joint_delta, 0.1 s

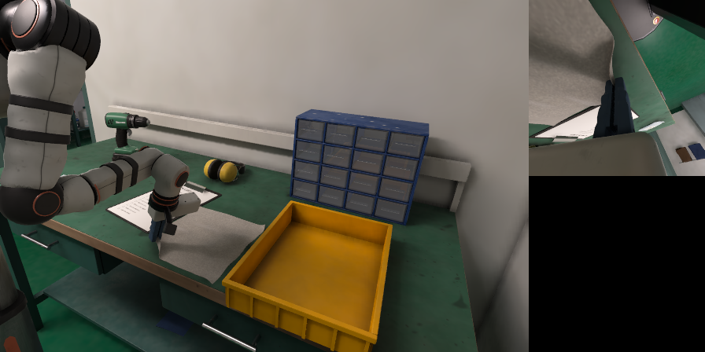R joints -28 1 120 21 -94 -69, 227 -152 855, -3 35 -94, -94 30 14, 2. Torso joints 914. Camera -260 -701 1329, 83 40 -39, 45 -89 4

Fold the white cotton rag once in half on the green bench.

R506501507498487502498
